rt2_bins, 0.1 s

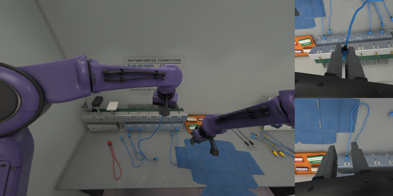R 426 -275 243, 17 3 -99, -18 98 0, 30. L 471 -78 436, 17 -5 -98, 30 95 0, 13. Base. Head 0 38. Camera 136 0 787, 79 0 -62, 0 -100 0

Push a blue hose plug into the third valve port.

0 128 128 128 128 128 128 173 128 128 128 128 128 128 255 128 128 128 128 128
